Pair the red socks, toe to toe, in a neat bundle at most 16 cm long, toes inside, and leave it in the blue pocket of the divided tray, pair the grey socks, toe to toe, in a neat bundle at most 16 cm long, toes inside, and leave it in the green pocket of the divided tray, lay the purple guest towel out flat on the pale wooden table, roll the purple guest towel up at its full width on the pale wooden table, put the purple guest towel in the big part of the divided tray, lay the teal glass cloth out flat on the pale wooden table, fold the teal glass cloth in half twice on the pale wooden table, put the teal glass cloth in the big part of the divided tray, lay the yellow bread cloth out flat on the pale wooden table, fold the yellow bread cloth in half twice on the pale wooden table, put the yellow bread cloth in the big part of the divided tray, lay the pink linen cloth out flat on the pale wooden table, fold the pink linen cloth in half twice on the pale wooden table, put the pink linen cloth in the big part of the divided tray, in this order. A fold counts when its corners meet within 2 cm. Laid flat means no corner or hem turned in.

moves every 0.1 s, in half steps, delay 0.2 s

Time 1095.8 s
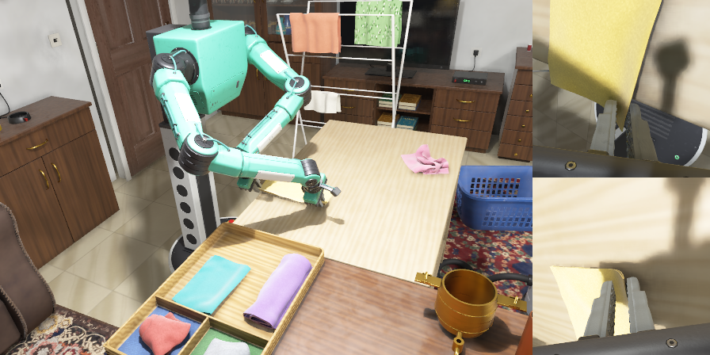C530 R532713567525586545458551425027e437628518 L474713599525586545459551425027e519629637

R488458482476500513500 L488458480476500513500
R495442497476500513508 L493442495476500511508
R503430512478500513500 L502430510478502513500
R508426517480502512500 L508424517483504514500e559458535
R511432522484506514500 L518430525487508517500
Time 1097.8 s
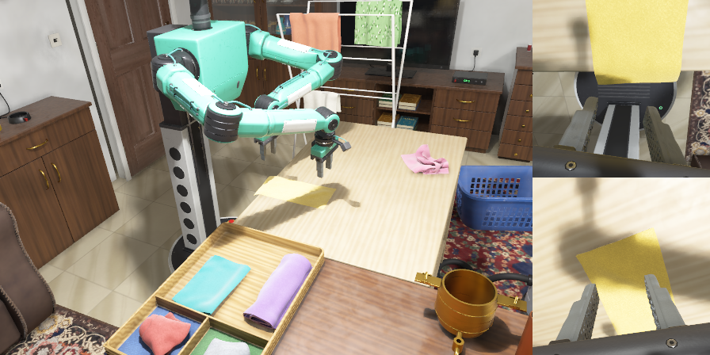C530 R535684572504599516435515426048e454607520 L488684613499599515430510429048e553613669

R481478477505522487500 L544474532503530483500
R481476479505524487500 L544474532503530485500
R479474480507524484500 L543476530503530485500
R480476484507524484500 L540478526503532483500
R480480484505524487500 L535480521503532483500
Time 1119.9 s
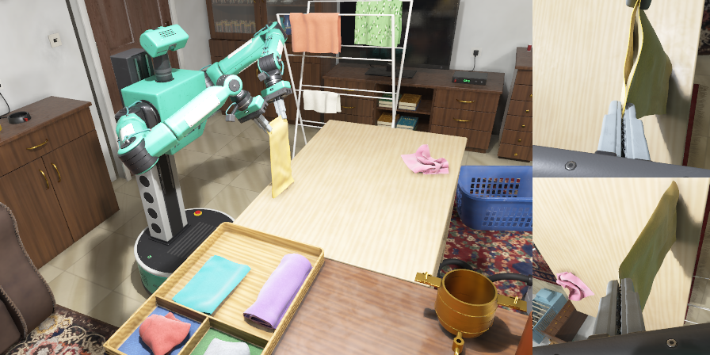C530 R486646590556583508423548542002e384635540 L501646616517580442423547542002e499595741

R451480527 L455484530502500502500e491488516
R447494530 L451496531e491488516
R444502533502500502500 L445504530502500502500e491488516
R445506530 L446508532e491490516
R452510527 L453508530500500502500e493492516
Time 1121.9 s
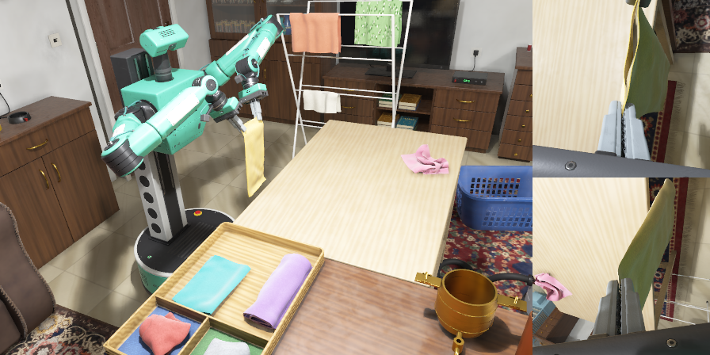C530 R465652603553584510421544543002e374637537 L480654628515581444421544543002e496591747

hold
hold
hold
hold
hold
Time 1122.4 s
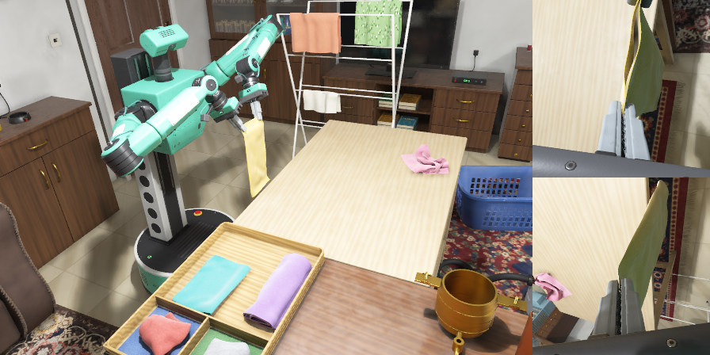C530 R465652603553584510421544543002e374637537 L480653628515581444421544543002e496591747

hold
hold
hold
R507500496 L505498497
R518502488 L514498491
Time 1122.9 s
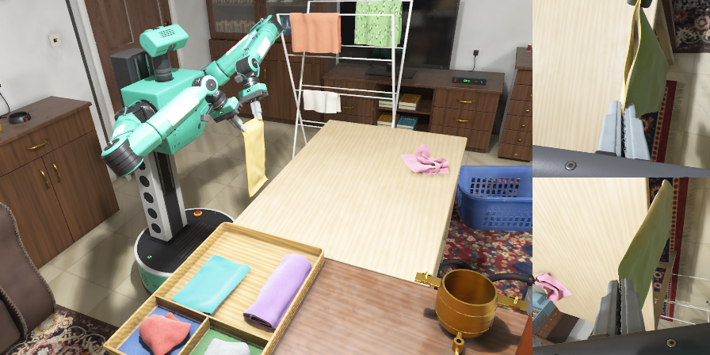C530 R465652603553584510421544543002e374637537 L480653628515581444421544543002e496591747

R527504482 L527500484
R533504481 L536500478
R537504480500502498500 L538502478
R538506478 L539502479e509514484
R538508478 L539504479500502498500e509512484
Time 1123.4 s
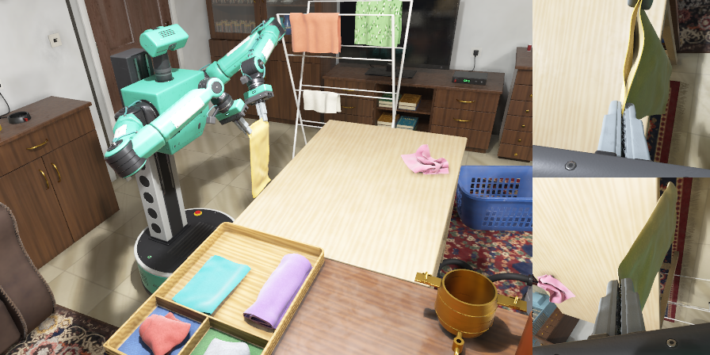C530 R472654598553584509421544543002e377638537 L487654623515581444421544543002e499594744

R539508479500500498500 L538506478499502496500
R539510481497500497500 L539510479497500497500
R539514481497500497500 L537514480497498497500
R539514481497500497500 L537514482
R537514480 L535514484
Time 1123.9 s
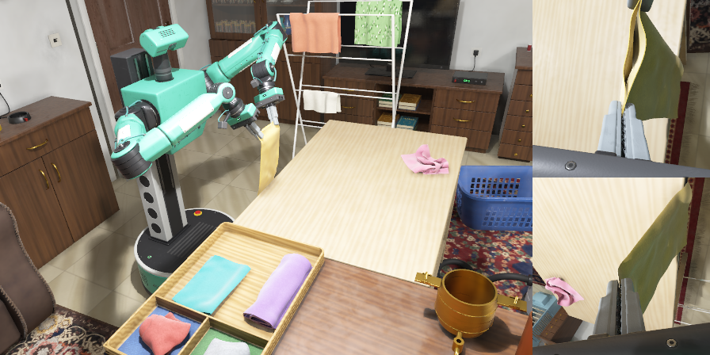C530 R483657592554583509422546543002e381641538 L497657617516581443422546543002e501598740

R535514480 L535516484498500498500e509518484
R533514483500500498500 L533516483
R532516485 L529518482
R532516485 L529518484
R532516485 L530516485500500500500
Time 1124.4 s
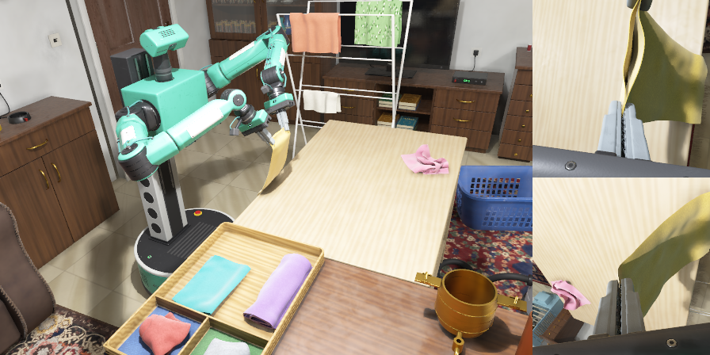C530 R492661587555583508423547542002e385644539 L506661612517580442423547543002e503602736

R527516484 L532514487
R526518486 L528514486
R522518489 L526518488e506516480
R519514492 L521514491
R513508493 L516508497
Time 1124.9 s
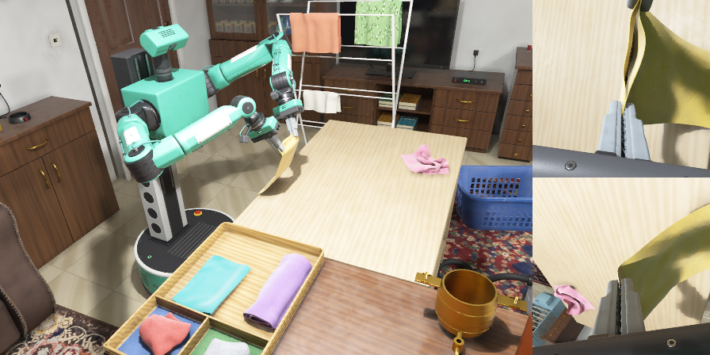C530 R500666583555583508423547542002e389646540 L514666608517580442423547543002e505607732

L508504500
hold
R498498502
L498496502
hold
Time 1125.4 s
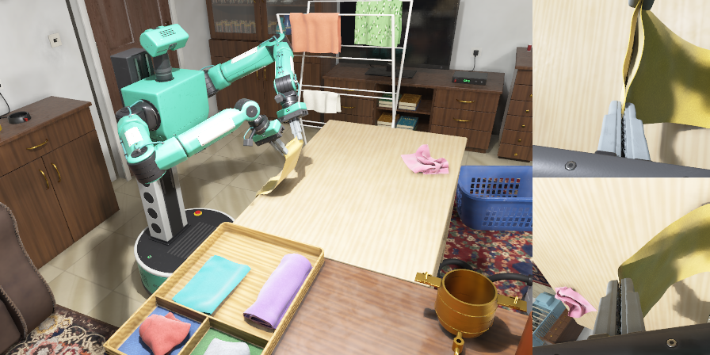C530 R502668582556583508423548542002e390647541 L517668607517580442423547543002e506608731

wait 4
R504496499 L502498500
R509496496 L508498498
R517496492 L517498494
R522498489 L523498491
R528498486 L525496491
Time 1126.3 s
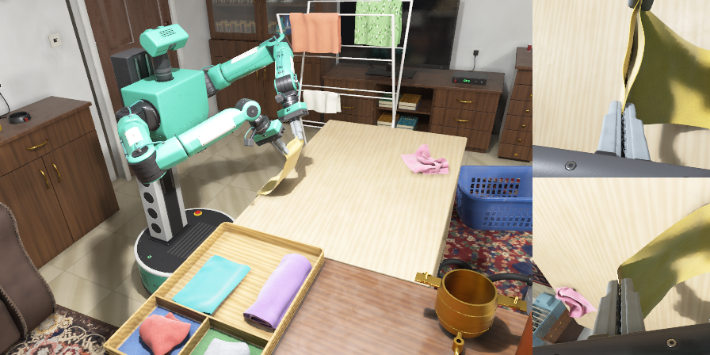C530 R503668581556583508423548543002e391647541 L518667606517580442423547543002e506609730

R528498486 L522496489
R528496488 L522496489
R524496489 L520498490
R518496490500500500500 L518500490
R512498491 L515500493e499508484
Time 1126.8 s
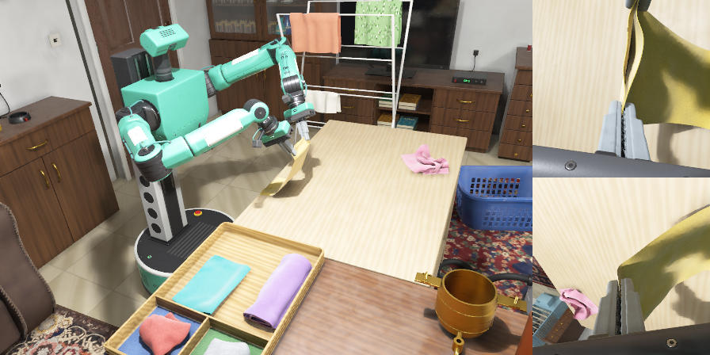C530 R511667577555583508423547543002e396647543 L524667603517580442423547543002e507612727

Re509494504
L502496502
hold
hold
hold
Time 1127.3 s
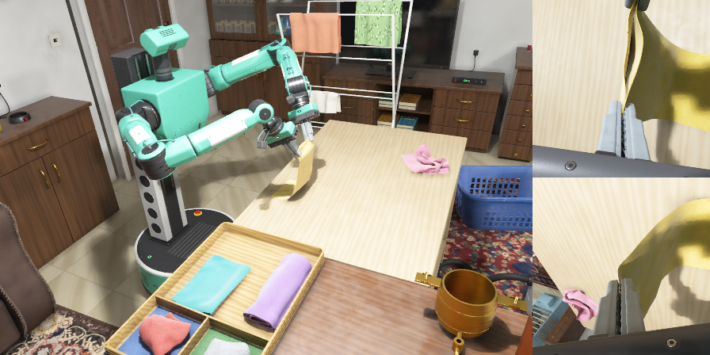C530 R513667576555583508423547542002e397646544 L527667601517580442423547543002e507612725

L498498502
hold
hold
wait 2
R502502498500502500500 L505502497500502500500
R505506495500506500500 L514508489500504500500
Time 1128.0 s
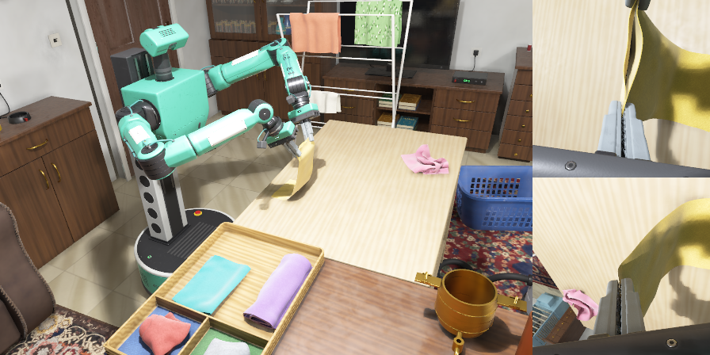C530 R513668576555583508423547542002e397646544 L527667601517580442423547543002e507612725

R510518492500508500500 L523518481500508500500
R512526489500510500500 L524526477500510500500
R512530491500510500500 L521530481500510500500
R509530496500510500500 L516532486500510500500
R508534498498508498500 L508534490498506498500
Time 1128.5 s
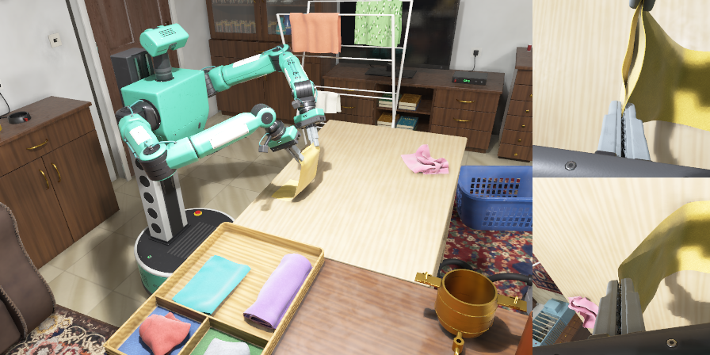C530 R516673573556583505426547548002e398648544 L532673596513580442426547548002e508620720

R506538499 L505538493497504497500
R502540500497502497500 L503540497497502495500
R498542500497500495500 L502542502497500495500e503520493
R493540504496500493500 L495540507495500495500e502512502
R487536507494500493500 L486532511494500493500
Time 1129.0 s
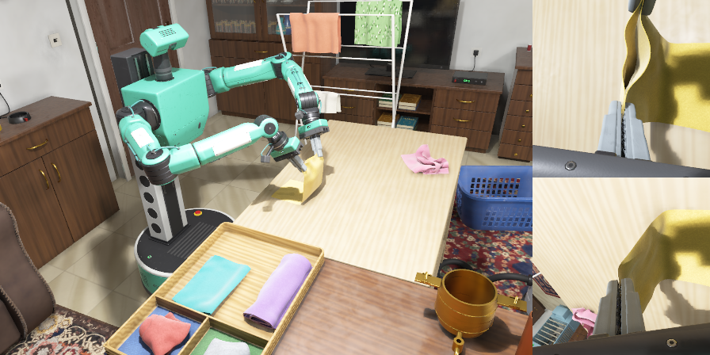C530 R517683572558582501429550549002e398653544 L534683595513579440429550550002e509627719

R481532514494500493500 L481530514494500493500
R475530518494500493500 L475530518494500493500
R473530518496500493500 L474530520494500493500
R471526518496500493500 L472528520496500493500
R470524521494500493500 L470524521496500493500
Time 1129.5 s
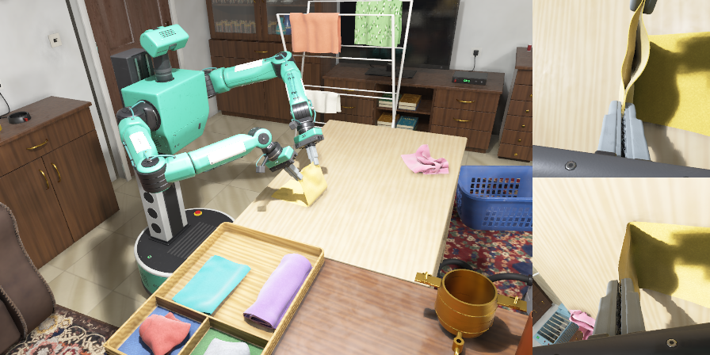C530 R512692575563578498432556547002e392658542 L530692598518574436432557547002e510626723

R470522521494500493500e478510492 L468522523494500493500
R471520525494500493500 L468522523494500493500
R471520527496500493500 L469524525496500493500e504506511
R471524527496500493500 L468524523496500493500e505512513
R468524521496500493500 L468522523496500493500
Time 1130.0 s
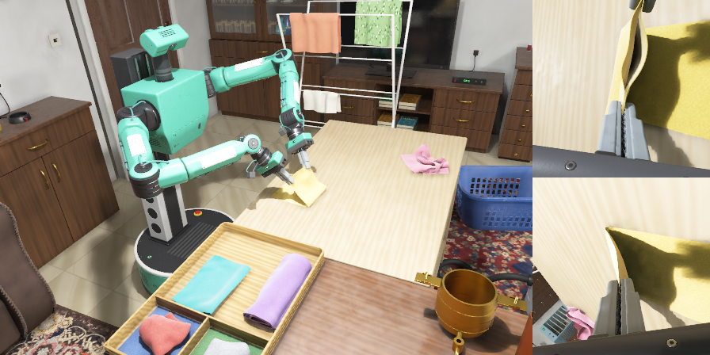C530 R505699581568573494436563544002e386661540 L522699603523571433436563544002e511625727

R468524521495500495500 L469524525497500495500
R472518520495500495500 L470522523495502495500
R477516517 L477518519
R480512512497500497500 L483512514497500497500
R489506506 L489504506
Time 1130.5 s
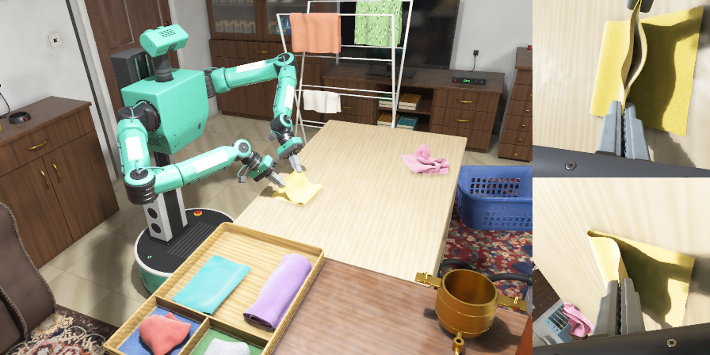C530 R498705586571570492439567542002e381666539 L515705609525567430439567543002e513632732

R495502505
hold
hold
hold
R496500501 L497502503
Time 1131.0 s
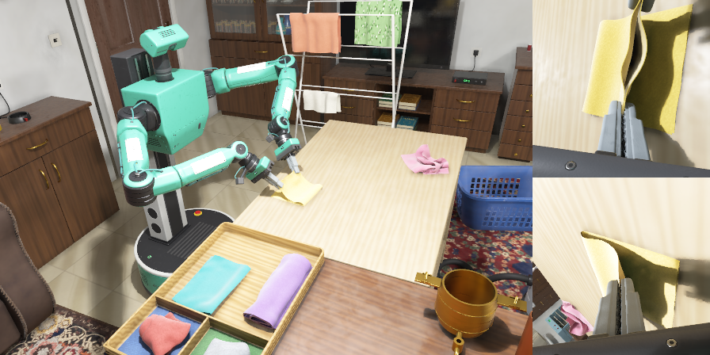C530 R497706586572569491440568542002e380667539 L514706609526567430440568542002e513634733

R495504503500502498500 L495506503500502498500
R491512506499502496500 L491510506497502497500
R489514506497502497500 L490512508497502497500
R487516507497502497500 L490514508497502497500
R487518507 L489514506
R489520506500502498500 L489516506498502498500
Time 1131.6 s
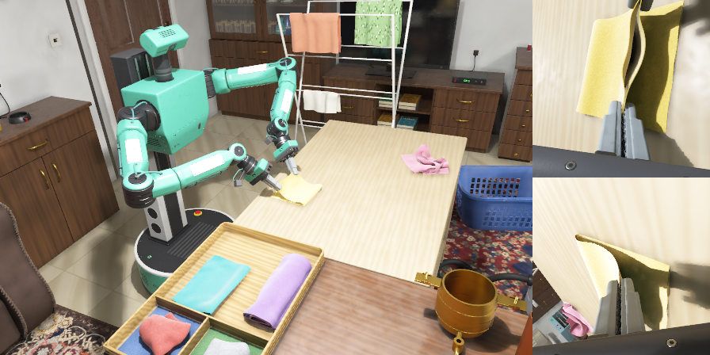C530 R494709587573567489442570542002e379669539 L512709611527565429442570542002e514638734

R489518506 L491516506
R491514508498500498500 L493514506
R497510505498500498500 L497508505500500498500
R499504504 L497504503
R498500502 L498502502
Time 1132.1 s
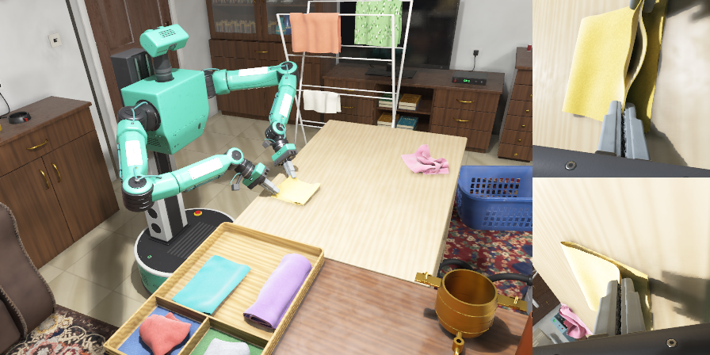C530 R492713589574566488443571541002e378673540 L510712612527564428443571542002e514642735

hold
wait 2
R498494500500500500514 L500496502500500500515
R498490500 L500494502
R498486502 L498490502
R497488505502500502500e506486499 L493492506500500502500
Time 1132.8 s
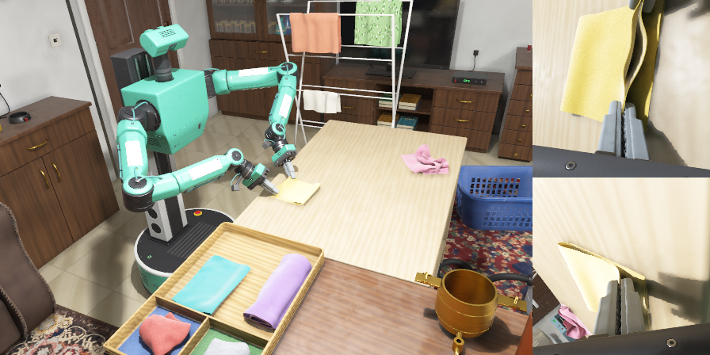C530 R492713589574566488443571542016e378672539 L510713612527564428443571542014e514642735

R488488511503500505500 L484492512503500505500
R479490517506500507506 L477494517506500507505
R475492518506500511500 L475490518506500509500e495466497
R481486514509500512505 L479486517509500512505e495456495
R486472511511500514500 L482472512512500516500
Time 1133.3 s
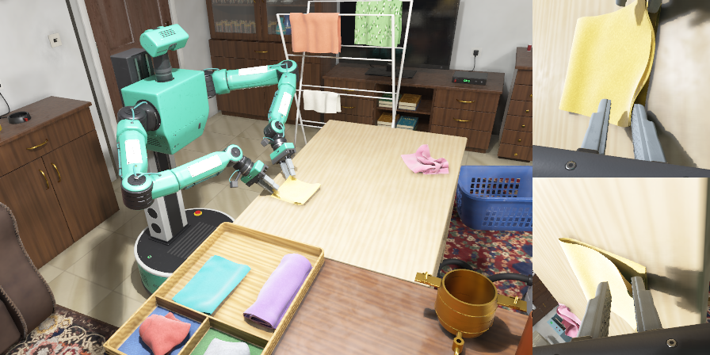C530 R490711591571569490440567544022e378669539 L507711614524567430440567544022e514638736

R488458509512500516503 L488460509512500516503
R489458506510500516500 L491460506511500514500
R493464506509500512500 L495464505508500510500
R497478503 L497478503
hold
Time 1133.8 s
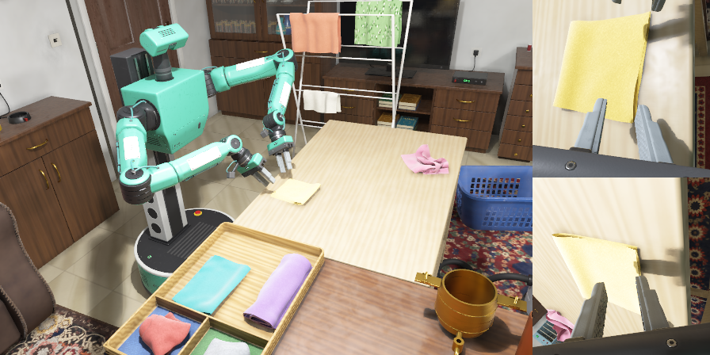C530 R486703593562579497432555549030e379663538 L504704616515576436432555549030e511623735

L498498502500500502500
R498498502
hold
R500498502500500500505 L498498502500500498505
R506494501499500506500 L501498512499500496500
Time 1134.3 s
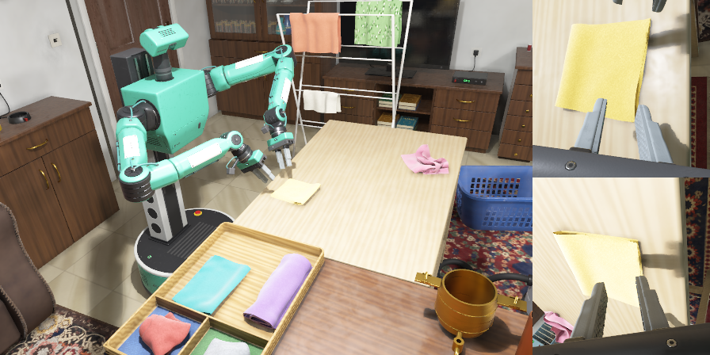C530 R486701593560580498432553550030e379662538 L504702617514577437431553550030e511622735

R515490501501502514500 L502496526496498493500
R525490503503504522500 L503492544494496489500e503506542
R531492504502506528504 L502490557491494488507e501512555
R533492503502506530500 L500492557491494486500
R533494503502506530500 L497496554493494485503
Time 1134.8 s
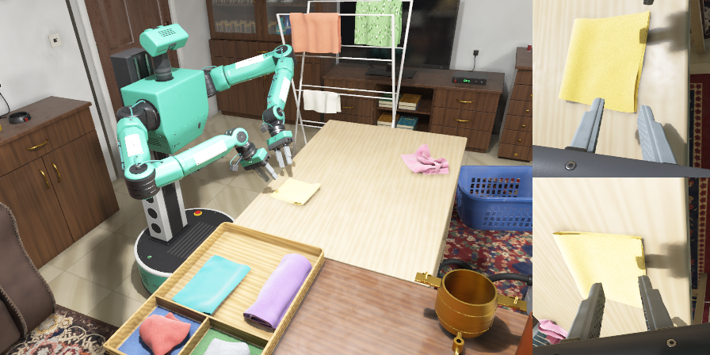C530 R490700593551586498427544552039e389659541 L504701623520574435434559547042e512624744

R533500503502504530500 L494496548496496480500
R533506503500504531503 L489496545499500476503
R535514503500502529500 L485500544500502471500
R540518504502502528500 L483504545502504469500
R542524503502502528500 L480508541504504469500
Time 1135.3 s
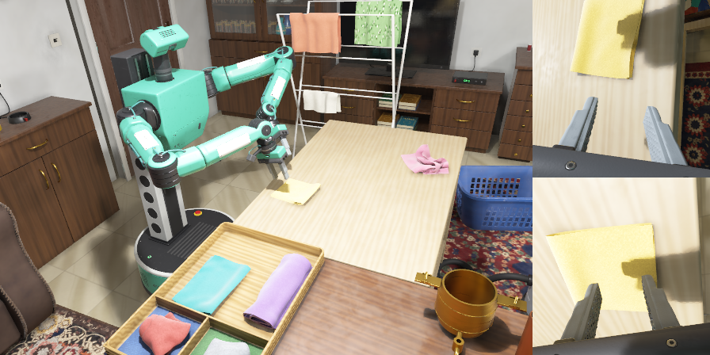C530 R499700593525597498420522556042e407655549 L503700636534566433444571542048e512629755

R542530503502502526500 L481508537504504469504
R533530503500500520500 L481508527503502475500
R523524503499500515505 L483504516502502481500
R511512502500500508500 L487500507
R502502500500502502497
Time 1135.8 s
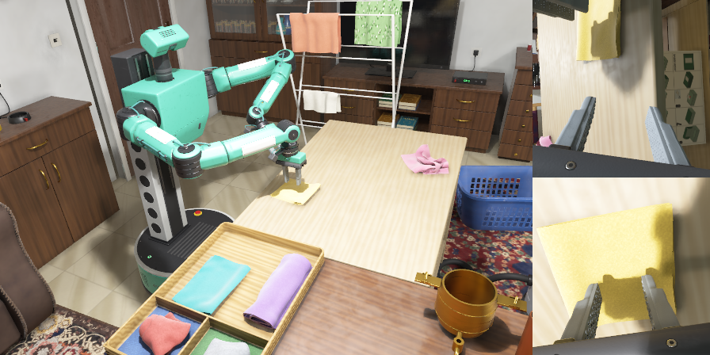C530 R509708594502600500418502557043e422656562 L499702645547557433465582545052e513634756

hold
hold
hold
hold
L498498500500500498500
hold
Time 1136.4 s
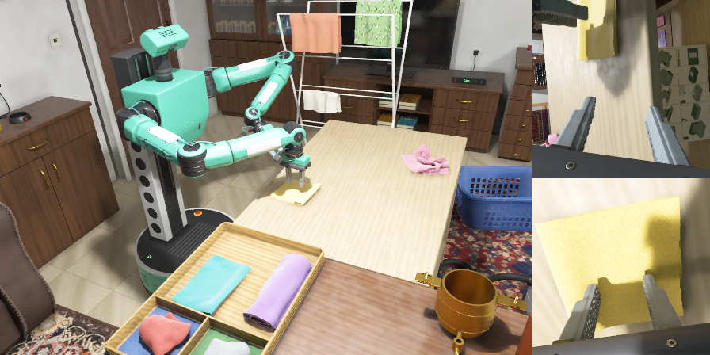C530 R511709594500600500418500558044e423656562 L498702646548556433467583546052e513634756

R498498498
hold
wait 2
R496500501
R496504501
R496510501
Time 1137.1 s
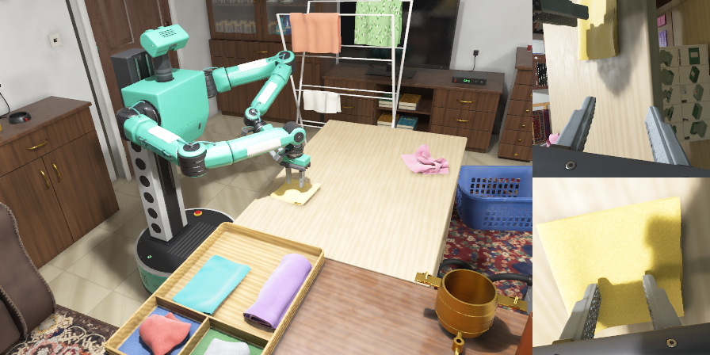C530 R510709594500600500418500558044e423656562 L498702646549556433468583546052e513634756

R498510500
R498510500498500500500
R496510499
R496512499
R498510498
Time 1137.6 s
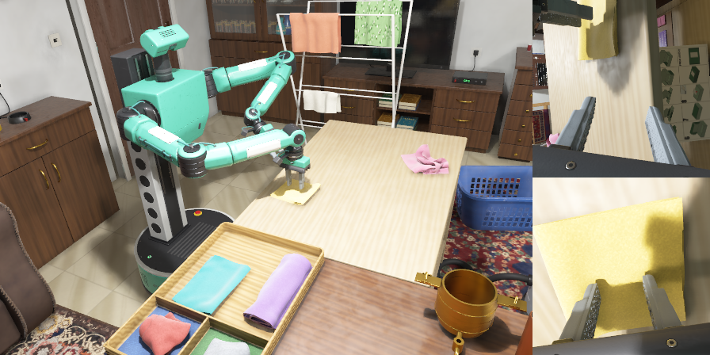C530 R510711594500600499418500558044e423658562 L498702645549556433468583546052e513634756

R498510500
R498508502
R498508500
R498508500500500500500
R498508498
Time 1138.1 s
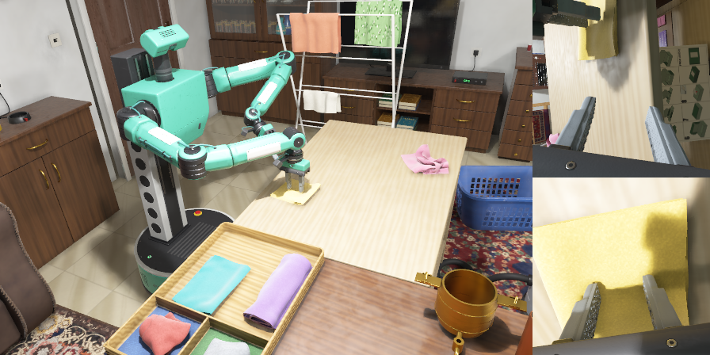C530 R510714594500600499418500558044e423659562 L498702646549556433468583546052e513634756

R498508498
R498506500
hold
R498498500
hold
